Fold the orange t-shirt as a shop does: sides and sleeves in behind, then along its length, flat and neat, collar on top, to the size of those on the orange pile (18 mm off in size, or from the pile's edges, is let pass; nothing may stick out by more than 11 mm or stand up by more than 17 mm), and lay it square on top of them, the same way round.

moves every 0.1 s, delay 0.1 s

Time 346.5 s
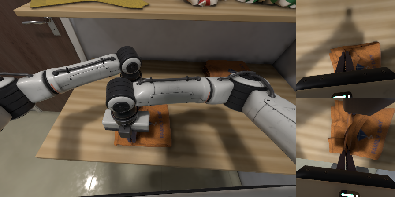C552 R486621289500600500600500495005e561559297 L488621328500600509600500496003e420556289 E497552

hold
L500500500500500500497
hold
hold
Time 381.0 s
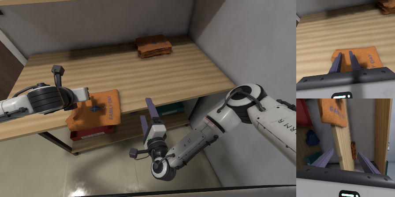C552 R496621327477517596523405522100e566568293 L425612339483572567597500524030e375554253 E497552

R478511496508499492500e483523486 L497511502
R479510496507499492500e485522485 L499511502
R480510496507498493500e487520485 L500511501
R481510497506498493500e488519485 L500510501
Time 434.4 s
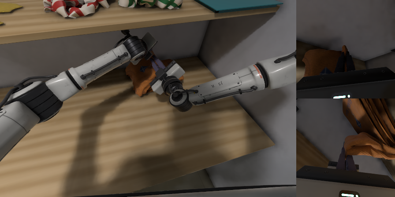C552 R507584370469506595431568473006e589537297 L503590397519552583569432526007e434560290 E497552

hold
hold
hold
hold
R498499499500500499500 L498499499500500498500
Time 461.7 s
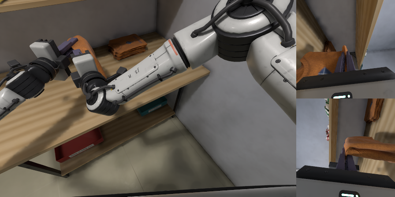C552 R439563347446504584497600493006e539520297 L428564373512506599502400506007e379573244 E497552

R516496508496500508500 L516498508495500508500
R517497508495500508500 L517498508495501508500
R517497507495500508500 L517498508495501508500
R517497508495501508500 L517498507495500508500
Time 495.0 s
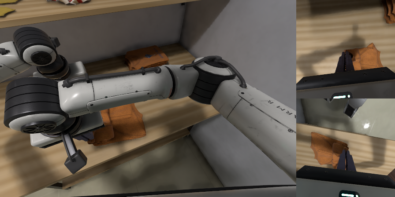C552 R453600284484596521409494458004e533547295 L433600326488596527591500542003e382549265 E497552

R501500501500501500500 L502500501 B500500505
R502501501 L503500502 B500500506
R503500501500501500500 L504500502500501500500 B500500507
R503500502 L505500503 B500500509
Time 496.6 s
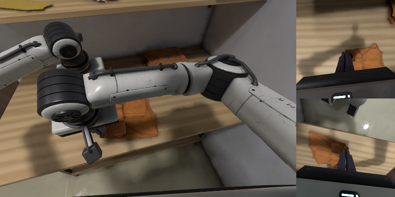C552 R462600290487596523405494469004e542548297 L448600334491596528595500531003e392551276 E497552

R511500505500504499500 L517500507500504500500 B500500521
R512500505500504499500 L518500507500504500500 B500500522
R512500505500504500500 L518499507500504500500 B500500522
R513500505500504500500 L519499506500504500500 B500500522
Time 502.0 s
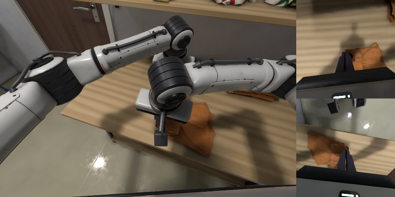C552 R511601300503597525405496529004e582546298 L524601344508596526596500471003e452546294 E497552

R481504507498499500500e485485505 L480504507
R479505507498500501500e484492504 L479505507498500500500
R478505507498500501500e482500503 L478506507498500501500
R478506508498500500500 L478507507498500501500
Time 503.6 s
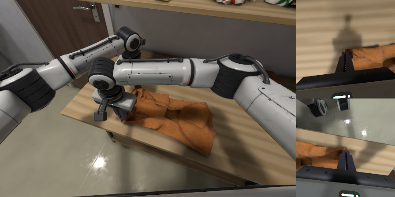C552 R474617312501599512404497529004e549549299 L487617357504599514596500471003e432553293 E497552

R485510505498499501500e487511494 L485510505498500501500
R487509505e487506495 L487509505497500500500
R488507504499500501500 L489508504498500500500
R490506503498500501500 L490506503499500501500
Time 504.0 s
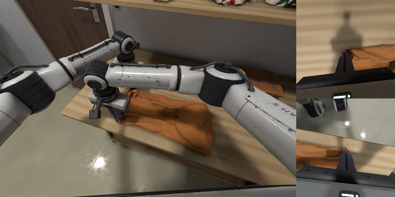C552 R468622314500600509404497529004e542553297 L481622359504599511596500471003e432554292 E497552

R494503502 L493503502
R498501501
hold
hold
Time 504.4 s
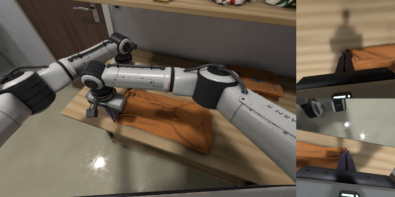C552 R465624315499600507404497529004e539553296 L478624360503599510596500471003e432555292 E497552

hold
hold
R500500501 L500500501
hold
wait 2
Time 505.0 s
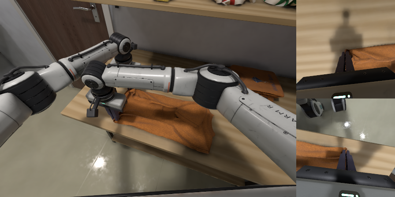C552 R465624315499600507404497529004e539553296 L478624360503599510596500471003e432555292 E497552

R500500500500500500532 L500500500500500500533
hold
hold
hold
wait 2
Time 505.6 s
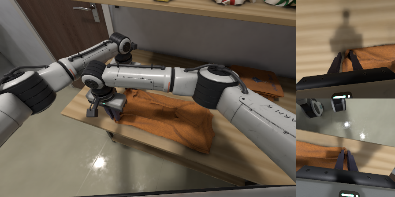C552 R465624315499600507404497529023e539553296 L478624360503599510596500471036e432554292 E497552

hold
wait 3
R499500500 L499500501
R496500501501500501500 L497500501
R494500502 L496499501
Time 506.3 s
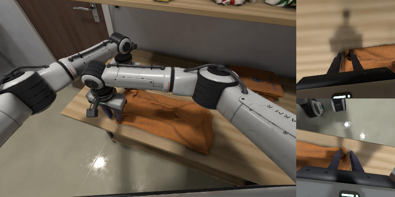C552 R465624316499600508404497529036e539553296 L478624360503599510596500471036e432554292 E497552

R494499501500500501500 L495499502
R495499501500500502500 L495499502
R496499502501500502500 L495499502
R496498501 L495499501500499500500
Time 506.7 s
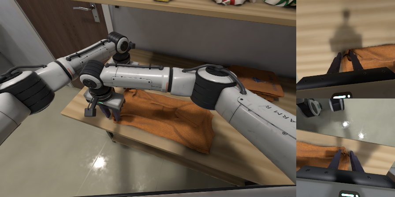C552 R462624316496600508404494529036e538553295 L476624361503599510596500471036e431554292 E497552

R496497501500500501500 L495498501
R497496501500500502500 L495496501500497500500
R498493501501500502500 L496493501500495500500
R498490501501500502500 L496491501500495500500
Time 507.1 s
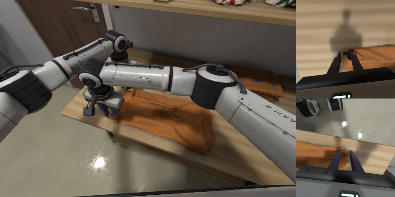C552 R461622317494599509405492529036e538553295 L474622361502599510597500474036e430554292 E497552

R498488500 L495490500500495500500
R499488500500501501500 L495490500500494500500
R500488500500503501500 L495490500500493500500
R505489499500505500500 L495492499499492500500
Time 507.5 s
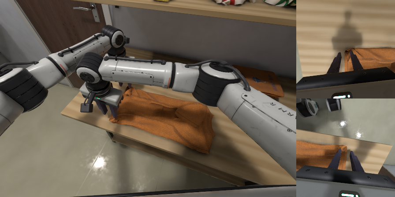C552 R460617317492599510405490530036e539551296 L472618361502599511599500483036e428552292 E497552

R510490497499507500500 L495493498499491500500
R516490496499508500500 L494493498499490500500
R521490494499509499500 L494493497499489499500
R526490492499509499500 L493494495499489499500
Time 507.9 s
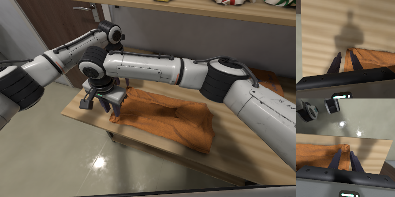C552 R466612315493599510409490540036e543550298 L469615361501600510600500497036e427551292 E497552

R529491491499509499500 L492495494498489500500
R532492491499509499500e528495505 L492494494498489500500
R533493490499509499500e529497503 L492493494499489500500e491496499
R533494490499509499500e528501501 L492494493499489500500
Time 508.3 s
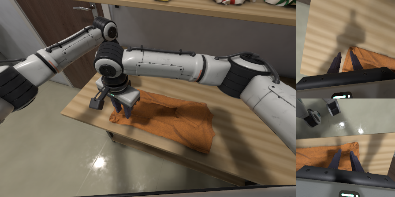C552 R479608312495599510415491553036e555548300 L466612358500600508599499514036e424550292 E497552

R532496490498509499500e526501500 L492495492499489500500
R530498492498510499500 L492496492498488500500
R528499493498512499500 L493495492498488499500
R527500492499514499500 L494495492499489499500
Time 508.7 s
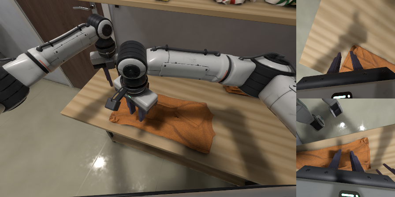C552 R492606308497600509424492565036e567549300 L462609355499600506595499532036e419550291 E497552

R527500492499514500500 L494497491499489500500
R527501493498514500500 L494498491498489500500
R528501494498515500500 L495499491498489500500
R527500494499514500500 L496499492499489500500
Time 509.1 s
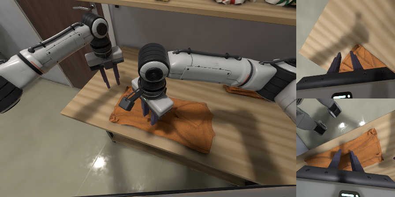C552 R504606304499600508440493580036e578551298 L460608351499600504588499547036e416550289 E497552

R527500494499514500500 L497499492499489500500
R527500495499514500500 L497500492499490500500
R528500496499514500500 L498500492499491500500
R528500495498514500500 L498500492500491499500
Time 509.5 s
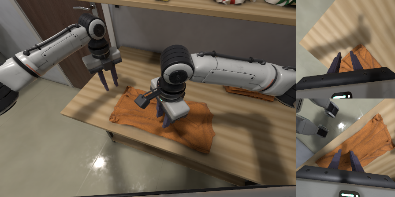C552 R516606302499600507459493591036e589552294 L458608347498600503579500561036e413552288 E497552

R527500495498514500500 L498500492500491499500
R527500496499514500500 L497501492499491500500
R527500497499513500500 L498500493499491500500
R527501497499513500500 L498500493500491500500
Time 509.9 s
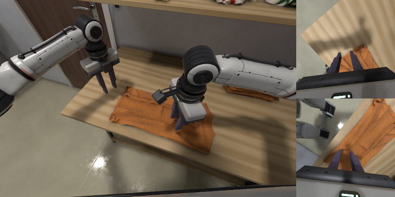C552 R528606300500600505480495598036e601552289 L457608344499600502570500571036e410553286 E497552

R527500497499513500500 L498500492500491499500
R527500497499513500500 L498500492499491499500
R527500497499513500500 L498500493499491500500
R526500497499513500500 L498500493499491500500e495500497
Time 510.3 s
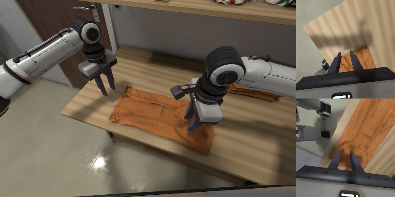C552 R540606299500600504500496600036e611551281 L457608341499600502559499580036e408555285 E497552

R526500497499512500500 L498500493499492500500e494498497
R525500498499512500500 L499500493500492500500
R525500499499512500500 L499500493500492500500
R525500498499512500500 L499500492499492499500
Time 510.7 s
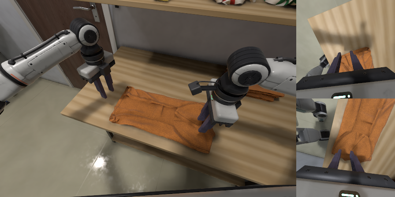C552 R552606298500600503519497598036e621550272 L456608338499600501549499587036e406555284 E497552

R525500498499512500500 L499500493499492499500
R524500499499511500500 L499500493500492500500
R524500499499511500500 L499500493500493500500
R524500499499511500500 L499500493500493500500
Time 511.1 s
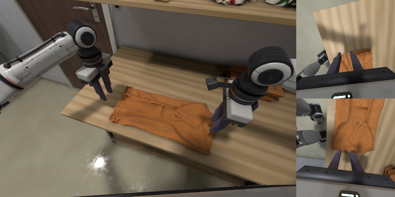C552 R562606297500600501536499593036e628547263 L455608334500600501537499593036e404556282 E497552

R523500499499511500500 L499500494499493500500e495498497
R517500499500508500500 L499500495499495500500e496498498
R508500499500504500500 Le497498499
L500500499500499500500
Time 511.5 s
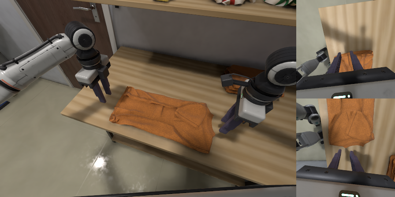C552 R571607297500600500548500588036e632544254 L455608332500600500529500596036e402556281 E497552

hold
hold
R496501503499501500505 L504500505499500500505
R492501506499502500500 L508501509
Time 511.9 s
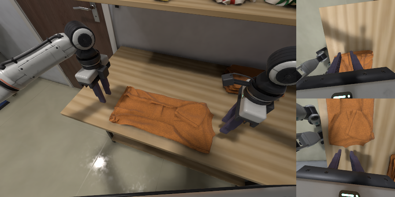C552 R571606297500600500549500587036e633544254 L455608332500600500529500596036e402555281 E497552

R489501508498503501500 L511501512
R488502509498503502497 L512501513499500500497
R487503509498504502500 L513502514
R486504509498505501500e491504515 L513503515499500500500
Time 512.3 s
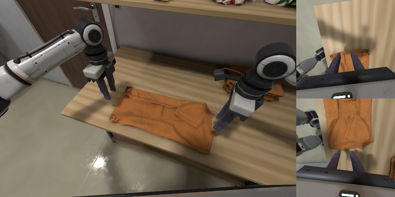C552 R566607300498600497553503585041e630546260 L460608337500600498529502596041e408555285 E497552

R486504509498505502507e489504515 L513503515
R486505510498505502500e491504513 L514504514499500501500
R486507508497505502500 L514505512
R487507508497505502500 L513505511499500500500
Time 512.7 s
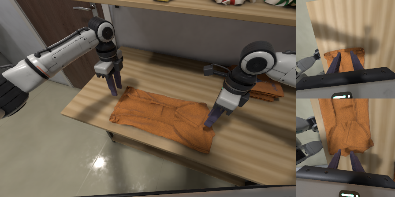C552 R560610304496600493559508580038e625548266 L466610344499600496529504596038e417553289 E497552

R489507507498504502500 L511506510
R490508506499503501500 L511507509500500500500
R491509505 L510508507
R492509505 L509509505
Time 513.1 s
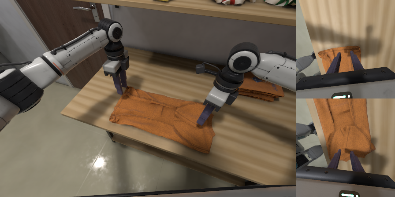C552 R555613307493599491563512577038e621551270 L471613348499600495529505596038e426553292 E497552

R494509504 L507510504
R495510504 L506510504
R496509503 L505509502
R497507502 L505507501
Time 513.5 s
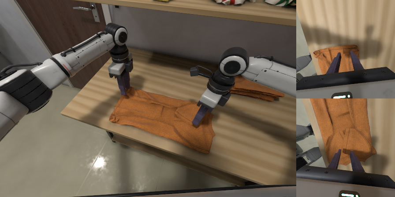C552 R552617309493599491563512577038e619553273 L474617350499600495529505596038e430553292 E497552

L502504501
R500501500
L500500500
hold
hold
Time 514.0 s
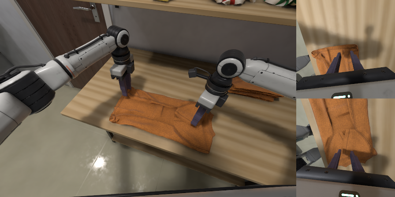C552 R552618309493599491563511577038e618554273 L475618350499600495529505596038e432554292 E497552

R500501500 L500501500
R499503500 L500503501
R499504500 L500504501
R500504499500500501500 L501505501
R500504499 L501505501500501500500
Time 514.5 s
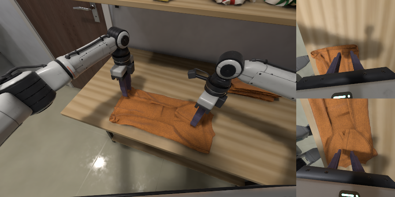C552 R551620309493599491563512577038e618555273 L475620350499600495529505596038e432555292 E497552

R500505499 L501505501
R499506499 L500506501
R499506499 L500507501
R500505499 L501506501
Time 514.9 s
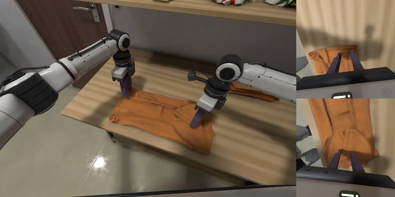C552 R551622309492599491563512577038e618555272 L475622350499600495529505595038e433555292 E497552

R500505500500501500500 L501506501500500501500
R500505500 L500505501
R499504499 L501505501
R500503499 L501504501
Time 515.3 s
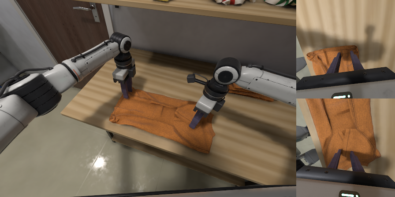C552 R551624309492599491564512576038e618556272 L475625351498600495529505595038e435556292 E497552

R500503499 L501503500
R500502500 L500502500
hold
hold
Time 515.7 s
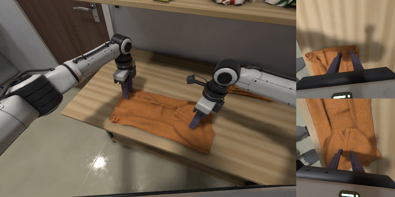C552 R551625309492599491564512576038e618557272 L476626351498600495529505595038e435557292 E497552

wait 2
R500500500497500502500 L499500501497500501500
R500500500495499504500 L499500501495499501500
L500500500496499501500
R500501500499500501495 L500500500498500500494
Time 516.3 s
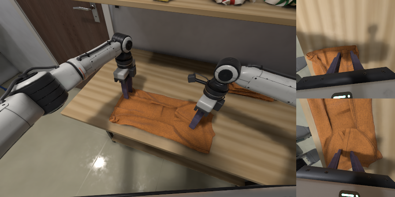C552 R551625309489598487563517576038e618557272 L475626351497599490528510595038e439555292 E497552

R501501500 L500500501
R502501502500500500489 L501500502500500500489
R502500502 L501500503
R502499502500500500493 L501500503500500500492
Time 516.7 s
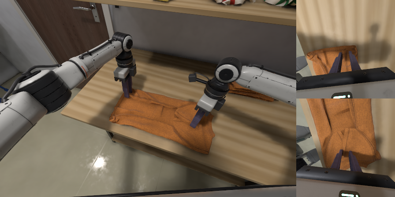C552 R552625309489598486563518576027e618557272 L476626352497599489529511595027e442554293 E497552

R502500503 L501500503
R502500503500500500495 L501500504501500500496
R502499503 L501500504
R502499503500500500495 L501500503500500500494
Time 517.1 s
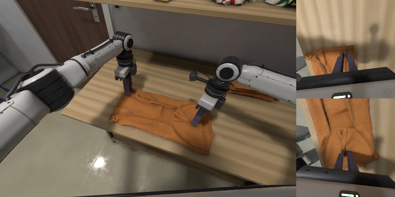C552 R552625310489598486563518576015e618557272 L476626353497599490529510595015e444553293 E497552

R502500502 L502500503
R502500502500500500497 L501500503500500500497
R502499503 L501499503
R502499503500500500504 L501500503500500501504
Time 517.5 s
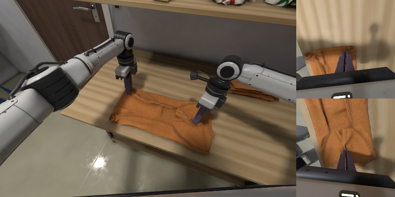C552 R553625311489598486563518576004e618556272 L477626354498599490529511595004e447552293 E497552

L500500502
hold
hold
R500500500500500500495 L500501500500500500495
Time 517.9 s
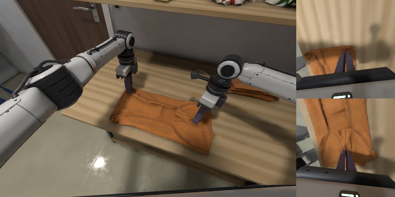C552 R554624312489598486563518576005e618556272 L477625355497599489529511595006e450551293 E497552

hold
hold
L500500500
hold
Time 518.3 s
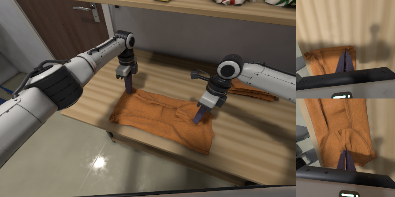C552 R554624312489598486563518576002e618556272 L477626355497599489529511595003e450551293 E497552

hold
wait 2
R501496502502500499500 L500498502502500499500
R501492503503501498500 L501496503504500498500
R501489504504501497500 L501495504504500498500
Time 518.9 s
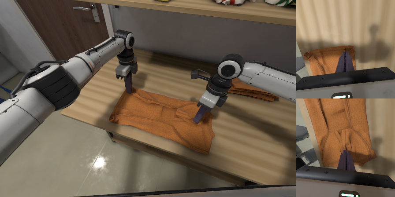C552 R554623312490599488563516576002e618556272 L477625356497600492529509595003e448551293 E497552

R501488504505500496500 L501494504504500498500
R501487504505500496500 L501494504505500498500
R500486503505500495500 L499494503506500498500
R500486503506500495500 L499493503506500498500
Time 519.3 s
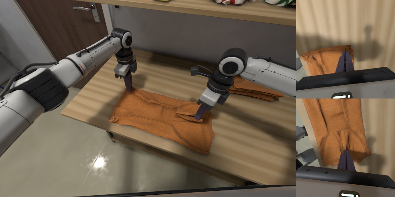C552 R555618314495600495564506576002e619554273 L477622357500600499529501596003e440553293 E497552

R501486502506500494500 L500493503507500498500
R501485502506501495500 L500493503507500498500
R499484501506501495500 L499493502506500498500
R499483499506500495500e497491506 L498493501505500498500
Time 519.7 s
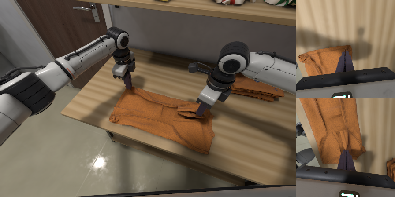C552 R555611315503600505565494576002e618552274 L477619358503600509529490595003e431555292 E497552

R498483497506500494500 L498493501506500498500e482499497
R498486496506501494500 L498494500506500498500
R497491495505501495500 L498496499506500498500
R496499494504501496500 L498499498506500498500
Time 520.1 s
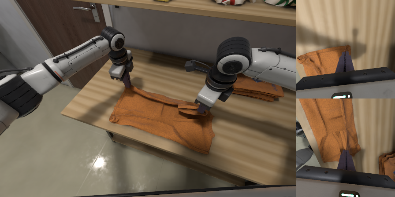C552 R554605313512598514564482574002e616549277 L476616359506598518528481594003e424556290 E497552

R495506493504501496500 L497502497505500498500
R494511491504501496500 L496504496504500499500
R493514491504501497500e493503506 L497506495504500499500
R493516492503501497500e494499507 L498506495504501499500
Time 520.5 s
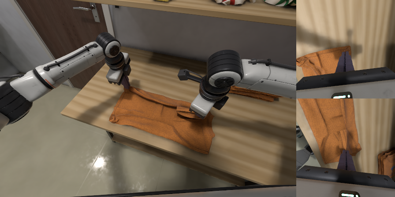C552 R551608310518596520564473572002e613550280 L475617357508596525528473592003e417558287 E497552

R494515493503500497500e494501506 L498506495504500498500
R496513494503500498500 L498506495504500499500
R497513495502501498500 L499505496503500499500
R498512496502501498500 L499505497502500499500
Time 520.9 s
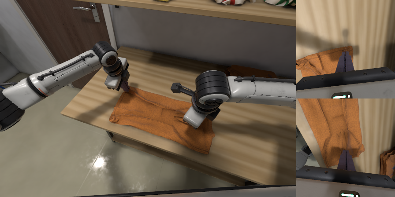C552 R549614307521595524564468570002e610551282 L474620355510594531528467590003e412561284 E497552

R498511497 L500505498502500499500
R498510498502500499500 L500505498503500499500
R499509498502500498500 L499505498
R499508499 L499504499502500500500
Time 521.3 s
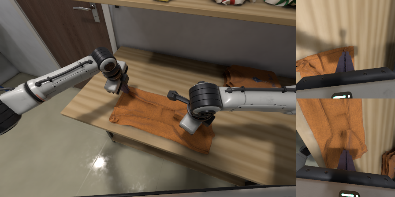C552 R548619306524593527563464569002e608554283 L474622354511593535527464589003e409563282 E497552

R500507500501501499500 L500503499
L500502499501500500500
R500501500
hold
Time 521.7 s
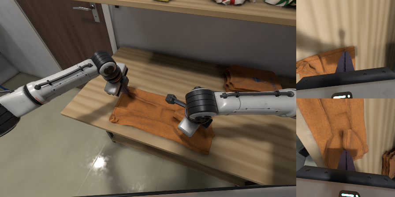C552 R548621306525593527563463568002e606556283 L474623354511593536527462589003e408564281 E497552

hold
R501494505 L500498500
R502487510499501501500 L500495500
R503483512497502502500 L500493500499500500500
R503482513497502503500 L499492500
